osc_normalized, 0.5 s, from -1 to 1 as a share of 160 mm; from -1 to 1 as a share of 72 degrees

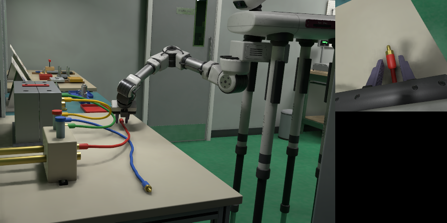R 723 -128 866, 8 -61 -78, -99 -13 0, 34. Base. Camera 698 1577 1281, -11 -97 -21, -99 10 6

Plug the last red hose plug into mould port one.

[0.001, -0.002, -0.006, 0.000, 0.000, 0.000, 1.00, 0.000, 0.000, 0.000]
